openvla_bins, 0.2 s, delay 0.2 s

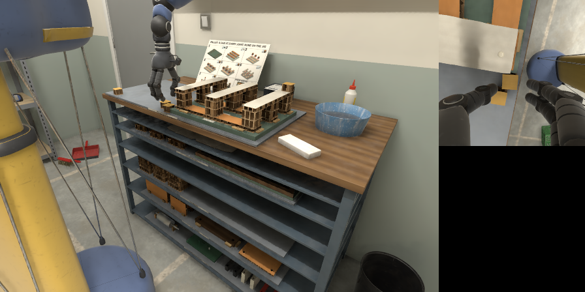R -228 -225 1068, -2 89 46, -54 38 -75, 56, tips 0 -40 176, 15 38 178, -15 39 178. Base. Camera 1267, 1 -89 -46

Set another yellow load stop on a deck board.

129 132 131 128 128 128 93 128 128 128 128 128 128 128 128 128 128 128 128
